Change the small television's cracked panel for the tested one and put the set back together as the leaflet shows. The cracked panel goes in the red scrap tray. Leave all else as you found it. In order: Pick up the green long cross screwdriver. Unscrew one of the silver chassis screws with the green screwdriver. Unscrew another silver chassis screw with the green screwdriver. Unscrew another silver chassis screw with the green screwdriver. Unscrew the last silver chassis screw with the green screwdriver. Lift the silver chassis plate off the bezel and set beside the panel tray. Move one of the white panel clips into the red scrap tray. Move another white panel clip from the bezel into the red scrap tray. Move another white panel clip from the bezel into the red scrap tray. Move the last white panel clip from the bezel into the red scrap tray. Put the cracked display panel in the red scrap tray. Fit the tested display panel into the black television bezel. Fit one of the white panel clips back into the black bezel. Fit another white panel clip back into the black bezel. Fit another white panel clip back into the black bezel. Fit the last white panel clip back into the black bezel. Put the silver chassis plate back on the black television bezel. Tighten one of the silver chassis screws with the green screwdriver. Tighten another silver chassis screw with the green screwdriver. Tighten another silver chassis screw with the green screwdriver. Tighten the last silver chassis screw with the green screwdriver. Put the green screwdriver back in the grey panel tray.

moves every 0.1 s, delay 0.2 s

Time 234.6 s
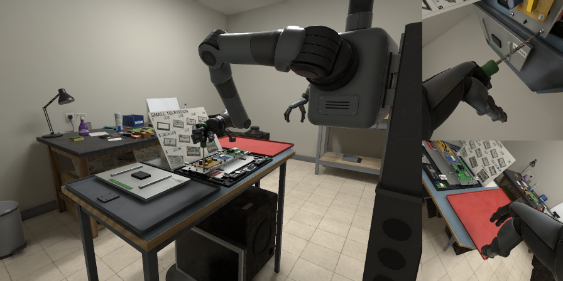C512 R625543594499600499402499522063t516507623i527586625m506586625r484586621e692470521 L486544462481518403596483478030t517506623i524460568m506460566r487463559e502466441

L509501500500481499500m500499494r500497500e513501515
L508501500499481500500r500499498e513501513
L508501501499481500500e512504513
L508501502500481499500e512503512
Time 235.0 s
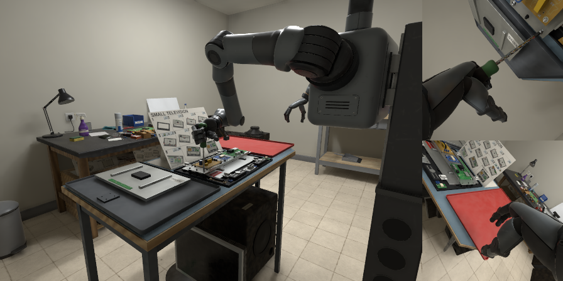C512 R625543594499600499402499522063t516507623i527586625m506586625r484586621e692470521 L491544461510518402598483506030t517506623i524460568m506460565r487460561e507465446

L508501503500481499500e514503512
L508501503500481499500e516505514
L507500503499482499500e518505514
L506500503499484500500e518506514
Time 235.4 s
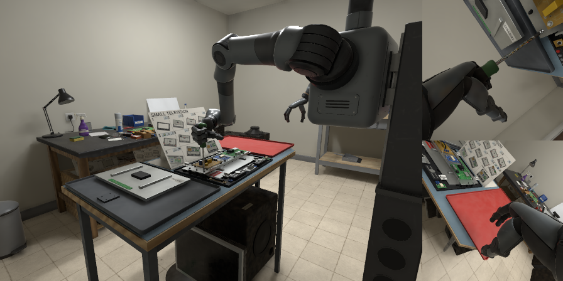C512 R625543594499600499402499522063t516507623i527586625m506586625r484586621e692470521 L495544463537518409592483534030t517506623i524460568m506460565r487460560e513466452

L505500503499487500500e514507511
L504500502500490499500e511506508
L502500501500494499500e507504505
hold
